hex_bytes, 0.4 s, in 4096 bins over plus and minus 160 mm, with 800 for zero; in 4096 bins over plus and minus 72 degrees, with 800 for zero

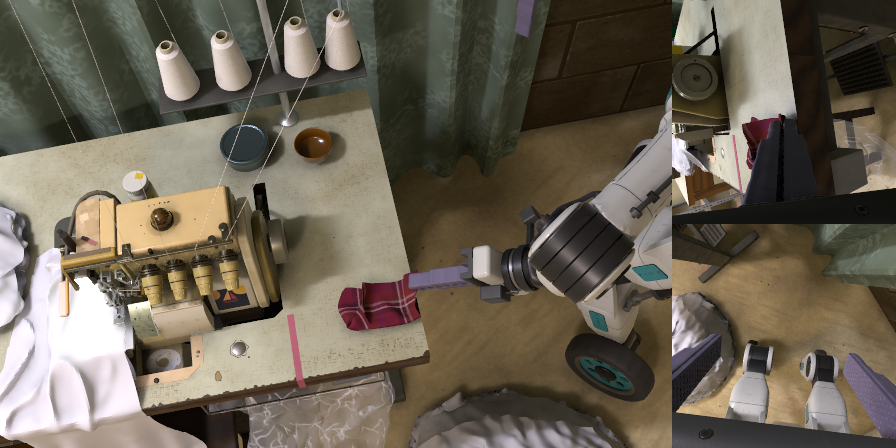R 257 934 891, 0 100 0, 58 0 81, 128. L 38 1149 502, -81 57 16, 58 81 9, 2. Camera 1174, -7 88 47, 100 8 0

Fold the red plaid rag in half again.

8008008008008008000008137BA7EC7938027DBFF9
